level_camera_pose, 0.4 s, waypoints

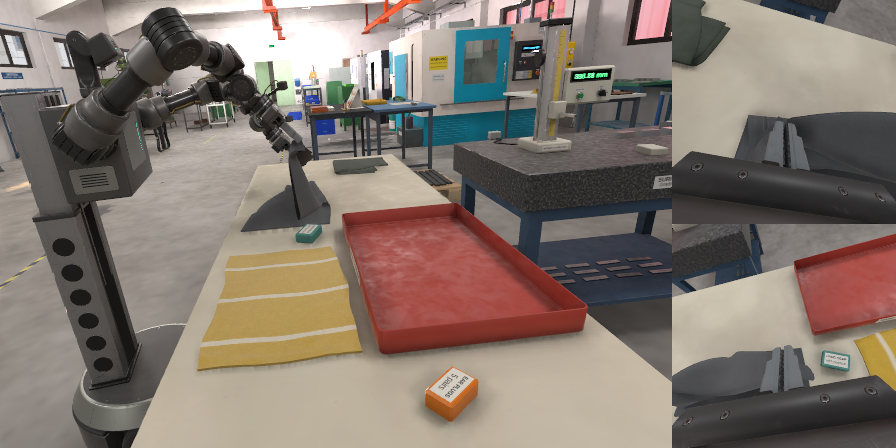R -128 171 1217, 67 74 6, 10 0 -100, 3. L -163 301 1577, 67 74 6, 10 0 -100, 5. Base. Camera 444, -2 35 94, 100 7 0
R468543554567574506510500400003 L459575644567574506510500400005 B500500500

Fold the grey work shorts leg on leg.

R468543554567574506510500400002 L459575644567574507510500400000
